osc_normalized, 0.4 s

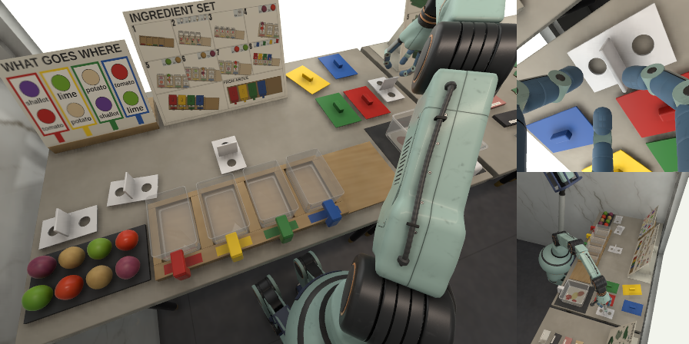R 427 -554 87, 15 -14 -98, -30 94 -18, 38, tips 0 -27 147, 23 13 147, -24 14 147. Base. Head -29 57. Camera 39 177 528, 47 -26 -84, -48 -88 0

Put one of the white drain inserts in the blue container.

[0.007, 0.000, -0.072, -0.011, 0.008, 0.015, 0.60, 0.000, 0.027, -0.005, -0.022, -0.008, -0.007, 0.027, -0.014, -0.006, 0.000, 0.000, 0.000, 0.000, 0.000]
